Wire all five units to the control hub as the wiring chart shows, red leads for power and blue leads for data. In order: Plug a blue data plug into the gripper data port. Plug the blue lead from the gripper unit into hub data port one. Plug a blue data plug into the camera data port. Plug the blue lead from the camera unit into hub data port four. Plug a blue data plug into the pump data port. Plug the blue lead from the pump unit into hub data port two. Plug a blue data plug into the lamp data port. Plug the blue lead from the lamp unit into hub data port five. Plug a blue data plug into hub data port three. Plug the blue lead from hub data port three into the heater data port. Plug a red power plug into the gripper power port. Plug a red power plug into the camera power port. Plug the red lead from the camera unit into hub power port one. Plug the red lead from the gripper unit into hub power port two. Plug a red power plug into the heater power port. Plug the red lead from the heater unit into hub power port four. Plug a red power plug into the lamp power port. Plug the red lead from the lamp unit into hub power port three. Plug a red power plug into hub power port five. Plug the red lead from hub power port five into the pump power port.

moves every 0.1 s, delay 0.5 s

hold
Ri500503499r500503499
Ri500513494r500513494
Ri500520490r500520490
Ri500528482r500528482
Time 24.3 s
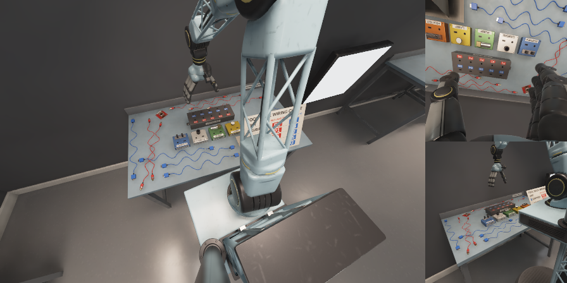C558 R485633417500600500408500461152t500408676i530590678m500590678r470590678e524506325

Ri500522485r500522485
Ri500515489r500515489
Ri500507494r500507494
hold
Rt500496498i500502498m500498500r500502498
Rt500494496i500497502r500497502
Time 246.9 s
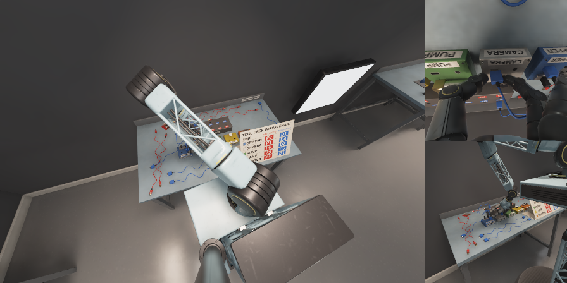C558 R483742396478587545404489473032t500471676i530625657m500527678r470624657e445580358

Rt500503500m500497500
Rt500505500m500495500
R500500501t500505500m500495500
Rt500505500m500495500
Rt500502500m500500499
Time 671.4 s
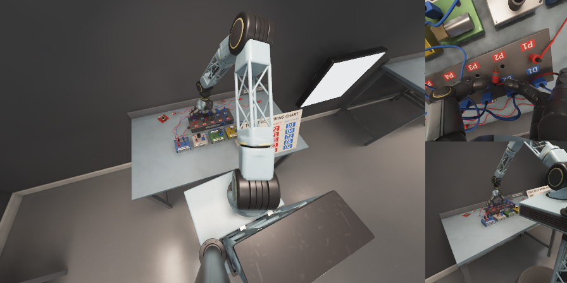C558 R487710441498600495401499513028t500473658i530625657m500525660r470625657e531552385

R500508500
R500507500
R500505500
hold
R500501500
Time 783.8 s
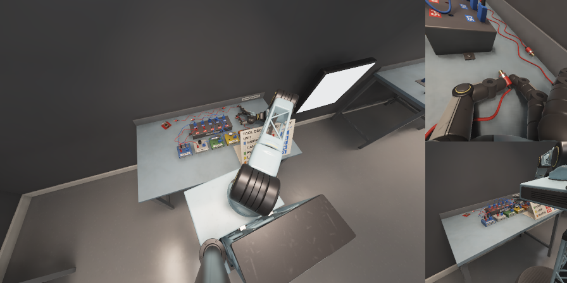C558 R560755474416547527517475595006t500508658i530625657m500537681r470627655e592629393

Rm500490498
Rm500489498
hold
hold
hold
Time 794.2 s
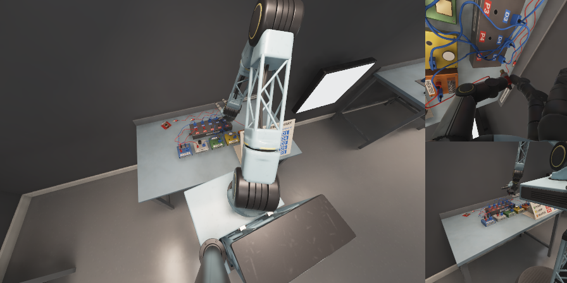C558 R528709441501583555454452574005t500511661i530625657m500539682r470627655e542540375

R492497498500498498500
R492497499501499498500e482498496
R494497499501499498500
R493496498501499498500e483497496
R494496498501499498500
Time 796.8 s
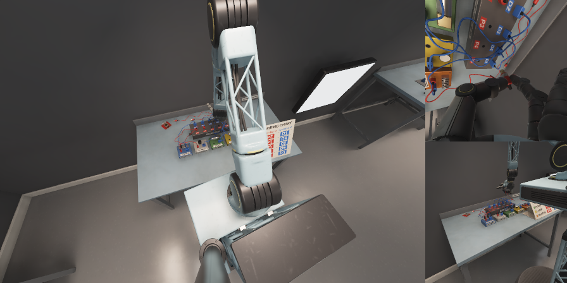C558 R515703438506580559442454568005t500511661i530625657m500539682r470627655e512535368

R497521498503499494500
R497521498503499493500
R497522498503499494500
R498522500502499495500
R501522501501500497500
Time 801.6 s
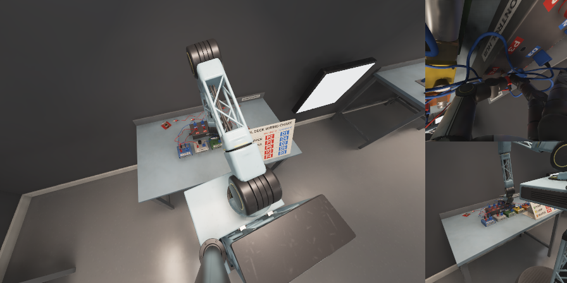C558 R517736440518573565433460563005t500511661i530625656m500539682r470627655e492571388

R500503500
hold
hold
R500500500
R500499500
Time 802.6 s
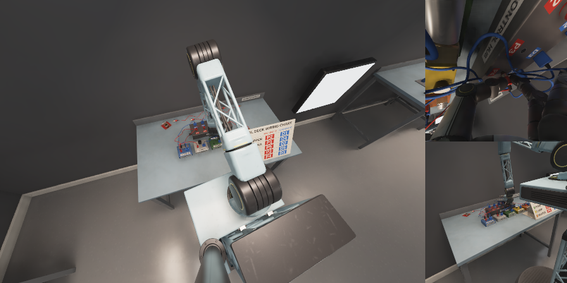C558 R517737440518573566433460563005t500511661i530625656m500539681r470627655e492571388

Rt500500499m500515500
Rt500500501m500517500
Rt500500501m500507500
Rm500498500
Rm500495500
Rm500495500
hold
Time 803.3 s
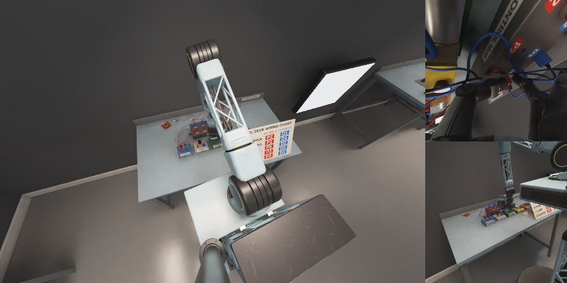C558 R517737440518573565433460563015t500511661i530625656m500549682r470627655e492571388

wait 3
R501500499
R501499498
R500496497
R499493496m500501498
R498490497m500502498
R498488499m500503498
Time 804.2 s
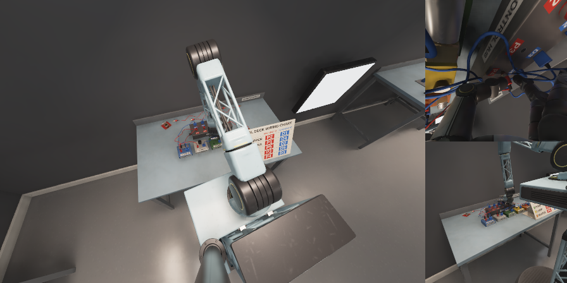C558 R517737440518573565433460563014t500511662i530625656m500548682r470627655e492571388

R498487500m500502498
R499488501
R500493501m500501499
hold
hold
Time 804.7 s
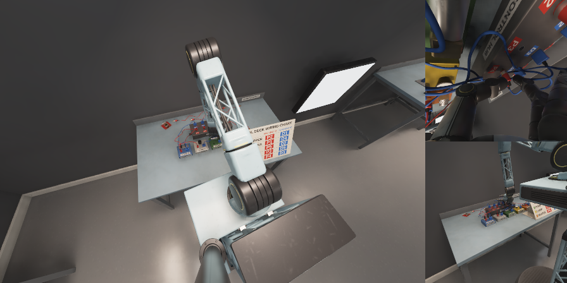C558 R517734439518573565433460563013t500511662i530625656m500548680r470627655e492569386

hold
R499498502497502499500t500466514i500499500m500496499r500498502
R498496504495504498500m500493499
R497495505494505498500m500490500
R496496505494504497500m500489500
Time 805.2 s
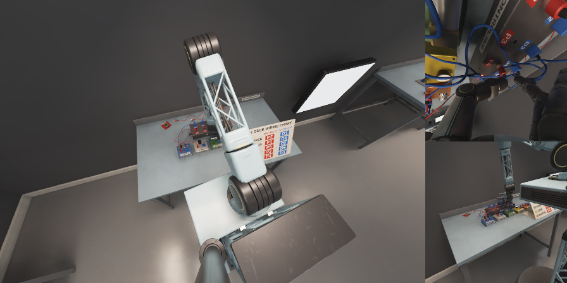C558 R516730439518574565433460563015t500511662i530625656m500550678r470627655e491564384

R497496506494504497500m500489501
R497496505494505498500m500489500
R498496506494505498500m500488500
R498496506494505497500m500488500
R498497506494505497500t500503500m500496499
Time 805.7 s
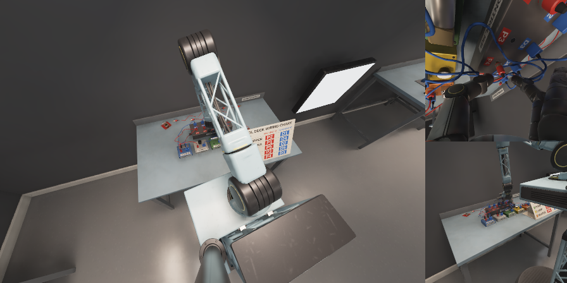C558 R516728440523577559436467569038t500481675i530620661m500542678r470625657e488562381

R496498506494504497500t500511497i500503498m500485495r500496503
R498499506494504498500t500499500i500506495m500498500r500500499
R497498507495504498500t500499500i500505495m500498500r500501499
R497498505495504497500t500494502m500502503
R498498503494504497500
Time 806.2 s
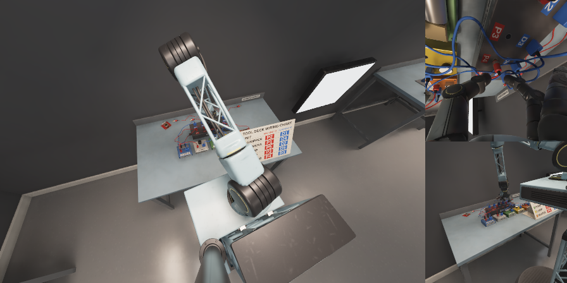C558 R514727443531582548441477577024t500478675i530619662m500525678r470625657e474562373

R499499502494504497500m500500501
R501499502495505497500t500499500
R500500501495505497500
R499500501494504497500
R500500501496503498500
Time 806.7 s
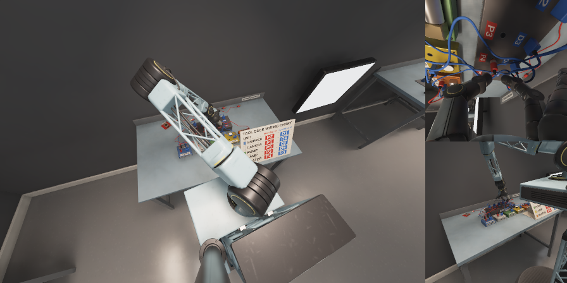C558 R513726446536585538445487583018t500480675i530623658m500521677r470625657e449575361

hold
hold
hold
hold
Rt500501500m500499500
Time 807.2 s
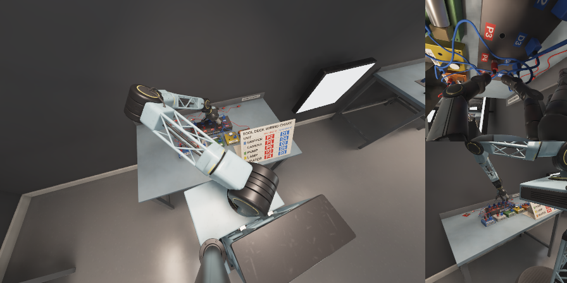C558 R513725447543587525452498588020t500478676i530624657m500520678r470625657e435593353

R501501499t500504500m500495500
R501503499t500505500
R501504500t500505500m500495500
R501505500t500505498i500499501m500492497r500499501
R501505499t500501500i500501500m500499500r500500501
R501505499t500503499i500500501m500495498r500499501
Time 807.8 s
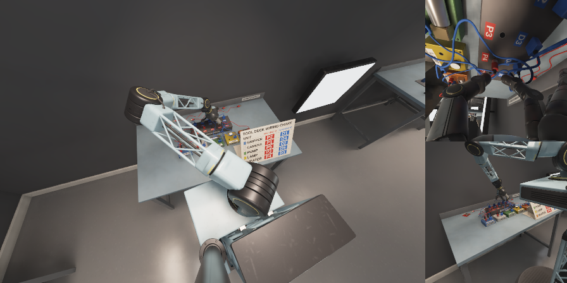C558 R513726447544587524453500588020t500478676i530624657m500520678r470625657e434595352

R501504499t500508497i500495505m500488495r500495504
R500504500t500500501i500499500m500501501r500499500e498506500
R500504500m500503501r500504496
R500504499i500504496m500504502r500503497
Rt500498501
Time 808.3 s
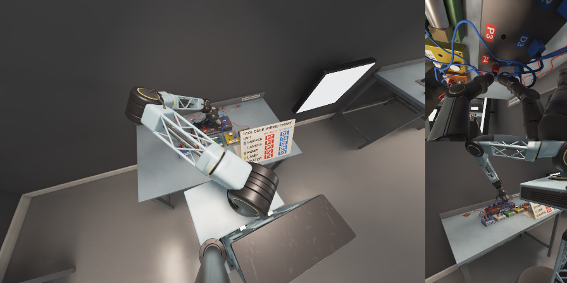C558 R513727446544587524453500588006t500483675i530624657m500513677r470625657e435596353

R500502499i500505496m500502501r500503497
R499503499i500505496r500507494
R499503499
R500503499i500501499
R500503499i500501499r500504496
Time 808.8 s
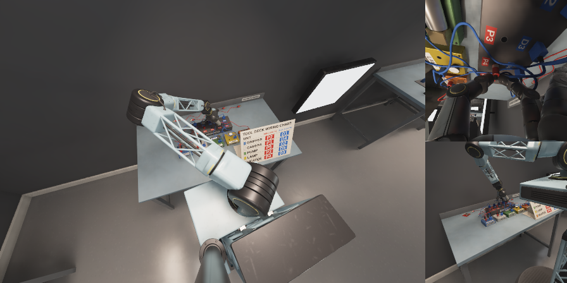C558 R513730446544587524453500588006t500484676i530620661m500513678r470620662e434599353

R500504499m500499500
R499504499t500501500r500503497
R500503499m500497499r500503497
R500503499
R500504499t500502499m500496498
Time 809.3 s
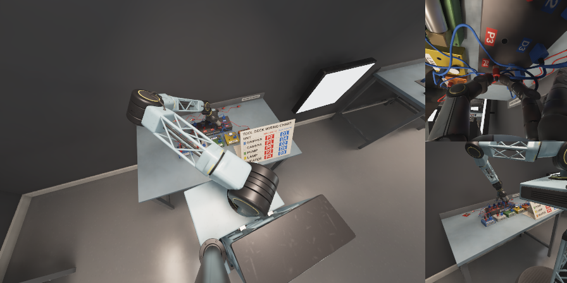C558 R513731446544587524453500588010t500483676i530624658m500516679r470622659e434599353

R500504500t500503499m500495498
R500503500r500503497
R500503500m500495499
Rt500504499m500494499
R500503500r500503497
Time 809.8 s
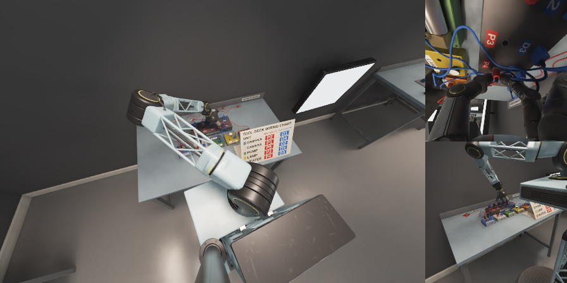C558 R513732446544587524453500588012t500482677i530623658m500517679r470621660e434599353

Rt500505499m500493498
Rr500503497
Rt500506498m500491497r500506495
R500502499t500515494i500499501m500477490r500504497
Rt500524488i500495504m500464480r500499500
R500501499t500529485i500491507m500457474r500493505
R500501498i500491507r500492506
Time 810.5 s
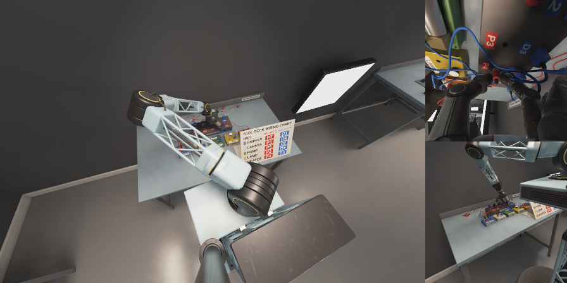C558 R513733446544587524453500588011t500482676i530623658m500517679r470619662e434600354

Ri500492506r500492506
Rt500527486i500492505r500492505
Ri500492505r500492505
Ri500492505r500492505
Ri500492505r500492505
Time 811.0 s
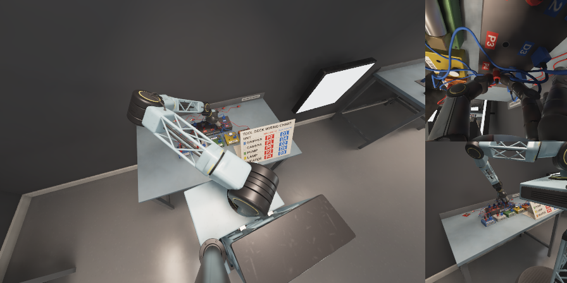C558 R513733445544587524453500588009t500484676i530617664m500516678r470617663e434600353

Ri500493504r500492505
hold
hold
R500501499i500497501
hold
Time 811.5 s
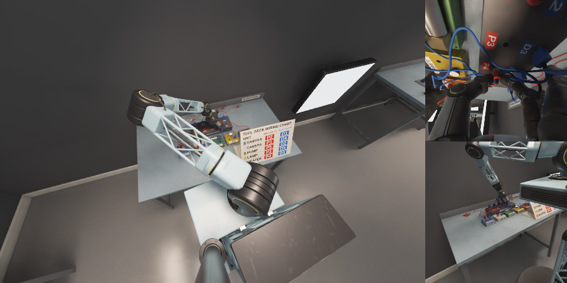C558 R513733445544587524453499588008t500484676i530605671m500516678r470605671e434599353

R500502499i500497501
R500503499i500496502
R500504499
hold
R500505499
hold
R500506499
hold
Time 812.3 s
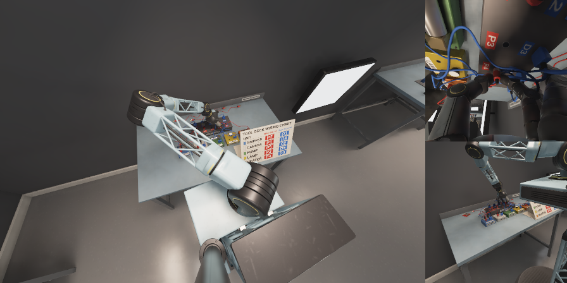C558 R513733445544587524453499588008t500484675i530598675m500516678r470598675e434600354

R500507499
R500508499
R500509499
hold
R500510499
hold
R500500500500500500500
R500500500499500500500
hold
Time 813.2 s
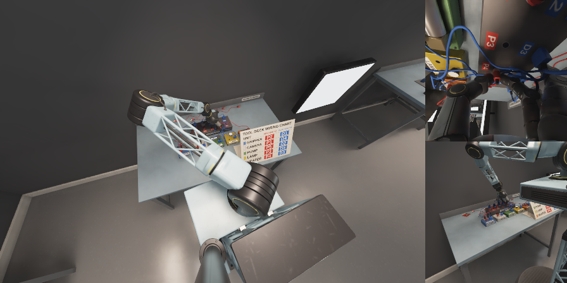C558 R513733446544587524453499588008t500485675i530596676m500516678r470598675e434600354

hold
hold
hold
R500500500
hold
hold
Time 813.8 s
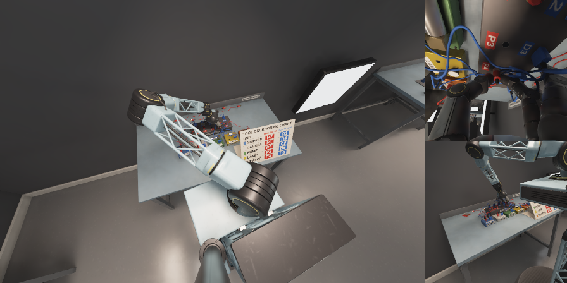C558 R513733445544587524453499588008t500484675i530596676m500516678r470598675e435599354

hold
Ri500499500m500458475
R500500499t500520490i500506497m500466482r500506497
Rt500505497i500517491m500486494r500514491
R500501499t500494500i500522487m500503499r500523484
Rt500492501i500517488m500506500r500520486
R500501499t500493500i500513490m500507500r500514489
Ri500510492m500506500
Rt500498500m500504500r500502498
Rr500504496
Rt500501500r500504496
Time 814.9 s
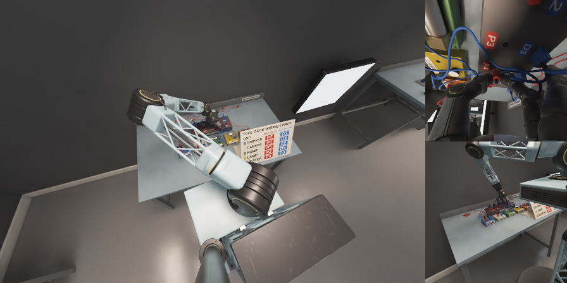C558 R513733445544587524453499588011t500482675i530610669m500516678r470611668e435599354

R500500500m500501501
Rr500504496
R500499500m500500501
R500498500
R500497499m500499500
R500495499
R500493499
R499493500m500499499
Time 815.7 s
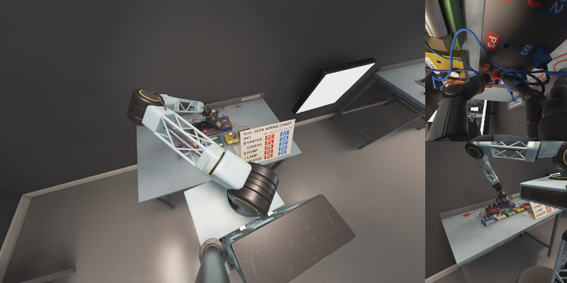C558 R513733445544587524453499588024t500476676i530624657m500524678r470622660e434599354

R499493500
Rm500499500
hold
R501500500
hold
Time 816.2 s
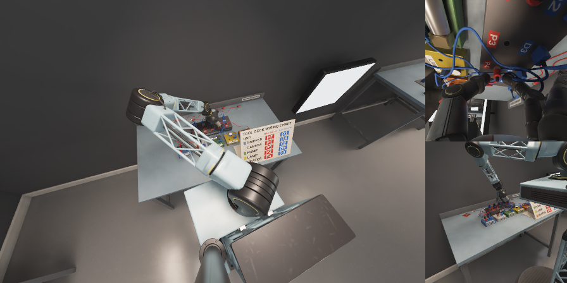C558 R513731445544587524453499588023t500476676i530624657m500523679r470622660e434597353

hold
hold
R500500501t500503500m500496500r500503497
Rt500504500m500495500
R500500502t500504500m500494500
Rt500504500m500495500
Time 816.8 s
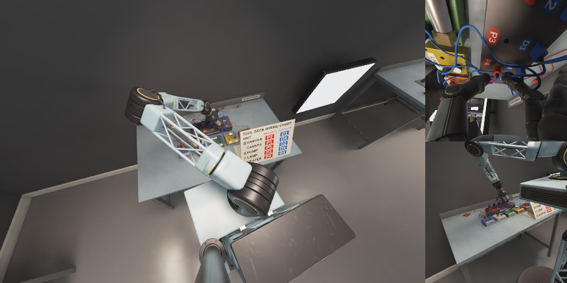C558 R513729445544587524453500588022t500476676i530624657m500522678r470622660e434596352

R500501501t500501500m500499499
R500501500t500506498i500499501m500490496r500502498
Rt500501500i500500499m500499500r500504496
R500501500t500501500m500498500r500504496
Rt500507498i500499501m500489496r500502498
Rt500514494i500497503m500478489r500498502
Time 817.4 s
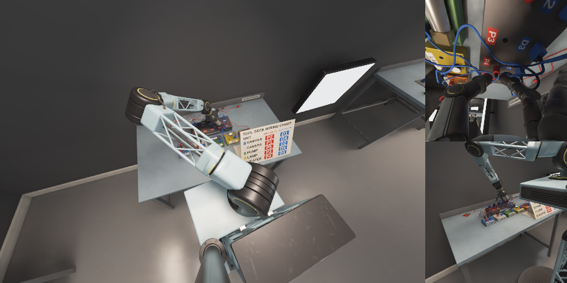C558 R513729445544587524453500588012t500481676i530624657m500516678r470621660e434596353

Rt500499501i500505496m500501501r500505496
Rt500498502m500505502r500505496
R500500499m500506502
Rr500503497
Rm500501500
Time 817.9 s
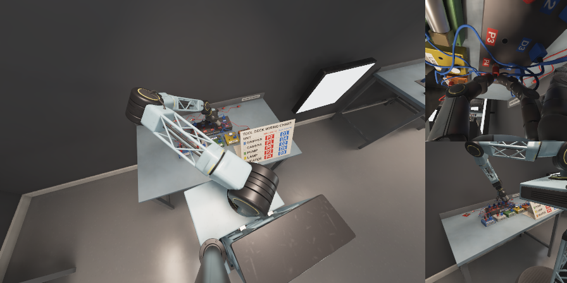C558 R513730445544587524453500588003t500484675i530620661m500511677r470619662e434597353

Rm500499500
hold
hold
hold
hold
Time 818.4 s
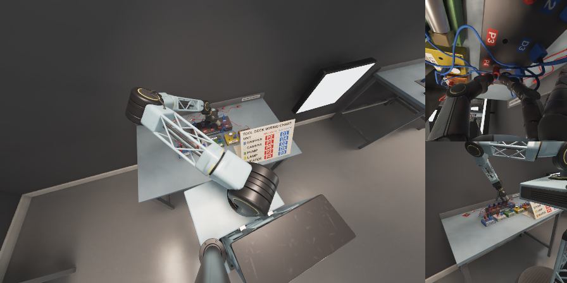C558 R513730445544587524453500588010t500483676i530625657m500516678r470623658e434597353

hold
Rt500502500m500498500
Rt500503499i500499500m500496499
Rt500502499i500500499m500499499
Ri500500499m500499500
Ri500501499
Rt500501500m500499500
Ri500500501
Ri500500501
hold
Rt500501500
Rm500498500
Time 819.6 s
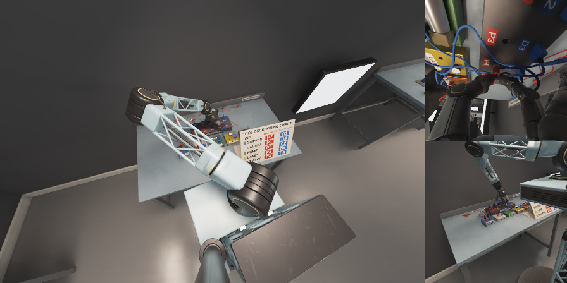C558 R513730445544587524453500588005t500485676i530624656m500513678r470624657e434597353

hold
R500500499m500495500
Rt500504499m500494498r500499501
R499501499t500507497i500496503m500490495r500493506
Rt500508497i500491507m500490495
Rm500490495r500492506
R500501500t500508497i500492506m500488495r500492506
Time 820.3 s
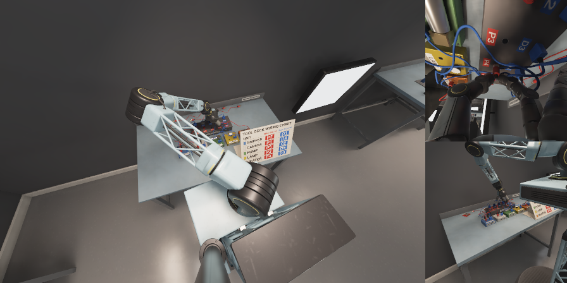C558 R513730445544587524453500588005t500485676i530625657m500513679r470624657e434597353

Rt500509497i500492506m500486494r500492506
R500502500t500510496i500492505m500484493r500492505
R500503499t500511495i500492505m500482492r500492505
R500504499t500512495i500492505m500480491r500492505
Ri500492505r500492505
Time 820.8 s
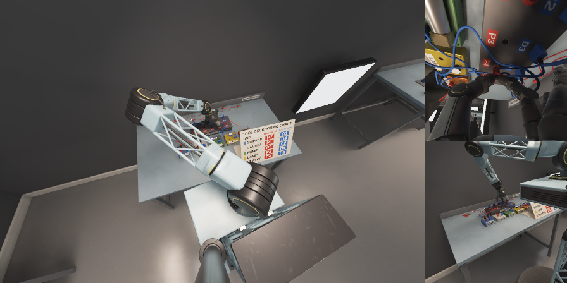C558 R512730445544587524453499588002t500486676i530617663m500512678r470618663e434597353

R500505499499500500500i500492505r500492505
R500506500t500512495i500493503r500494503
hold
R500507499
R500508499i500498501r500498501
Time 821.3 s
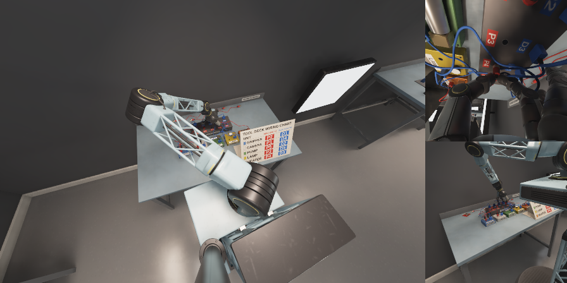C558 R512730445544587524453499588001t500487675i530605671m500512678r470605671e434597353

hold
R501509499t500511495m500481492r500498501
R501510499t500507497i500502499m500487495r500501499
Rt500504499i500507496m500491497r500507496
R500500501500500500500i500511494r500511494
R500500500i500512494r500512494
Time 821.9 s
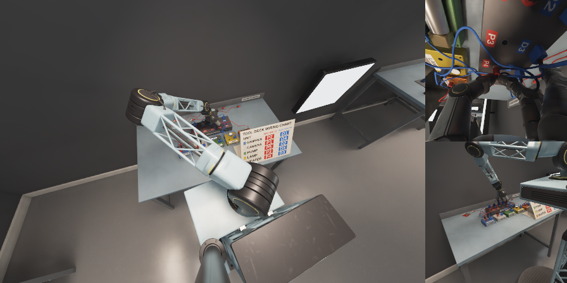C558 R512730446544587524453499588001t500487675i530596675m500512678r470597675e434598353

Rt500506498i500509495r500509495
Rm500490496r500504497
Rt500507497i500500499m500488495r500501499
R500502500t500508497i500498501m500487495r500498501
R500502499499500500500i500497502m500486494r500497502
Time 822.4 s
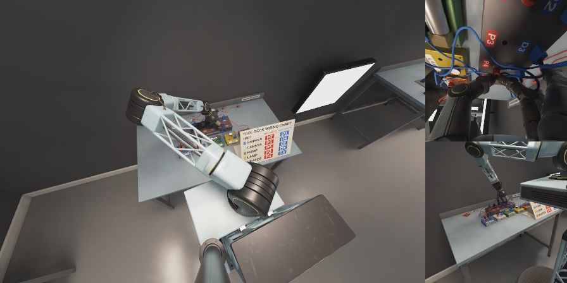C558 R512730445544587524453499588002t500487676i530601673m500512678r470601673e434597353

Rt500509497i500496503m500485494r500495503
R501503499t500510496i500495503m500484493r500495503
R501503498t500511496i500495503m500482493r500495503
R501504498t500511495i500495503m500481492r500495503
R501505498t500512495i500495503m500480491r500495503
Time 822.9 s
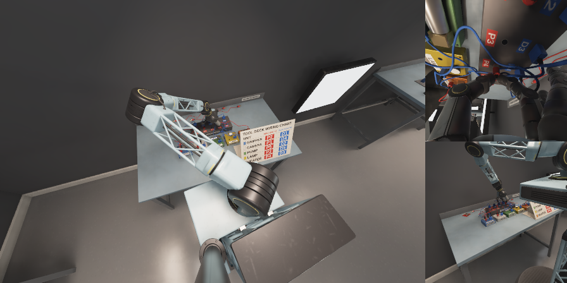C558 R512730445544586524453499588002t500487676i530608669m500512678r470609669e434597353

R500506499i500495503r500495502
R500507499
Ri500497501r500497501
Rr500497501
hold
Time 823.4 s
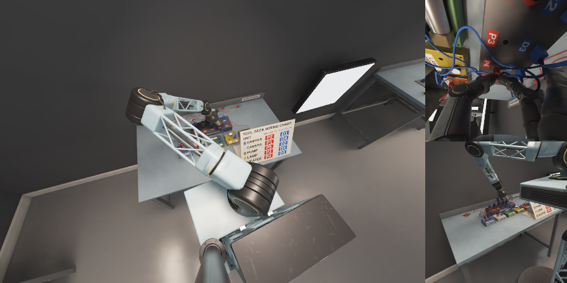C558 R513730445544587524453500588001t500487676i530601673m500512678r470602673e434597353

Ri500498500
hold
hold
hold
hold
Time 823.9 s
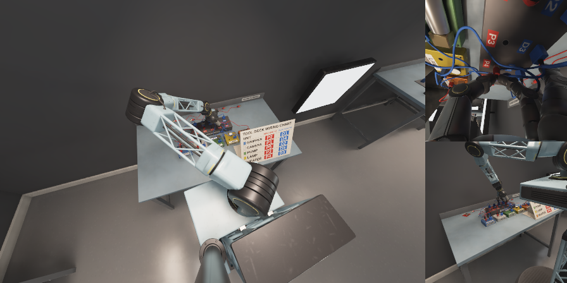C558 R512730445544586524453499588001t500488675i530596676m500512678r470597675e434597353

R501506499t500510495i500503499m500482492r500502500
R501504499t500502498i500511495m500492496r500512494
R501502499t500491500i500522488m500506499r500518490
R500501499t500487500i500527482m500511500r500521487
R500500499t500486501i500519486m500513501r500518487
R500498500t500491501i500511491m500512501r500513490
R500497501499500501500t500496501m500505501
R500498500498501503500t500499500m500501500
R500499500496502505500m500498500
R500499500495502506500
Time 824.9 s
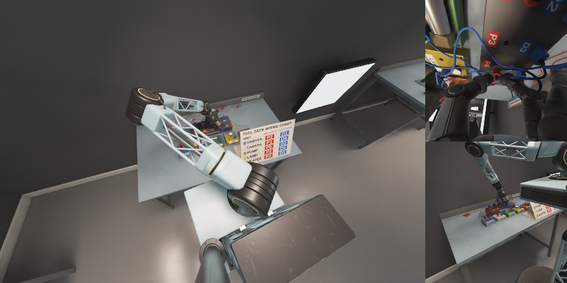C558 R512731445544587524453500588015t500480675i530617663m500518677r470615665e434597353

R500499501495502506500
R500499500495502507500
R499500500495501508500
R500501500495501508500e522485518
R500502500495501509500
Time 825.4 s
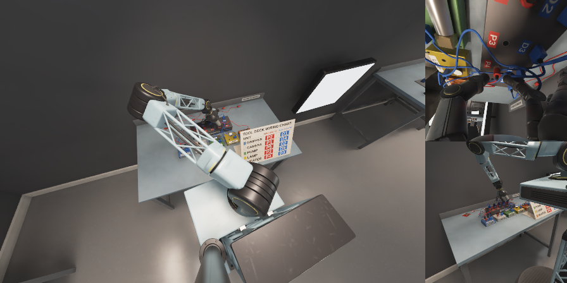C558 R512730445540590519454501589027t500474676i530624657m500525678r470625657e437593355

R499503499495501509500
R499504499496500509500
R499504500496500508500
R499504500497500507500e517496513
R499505500498500505500
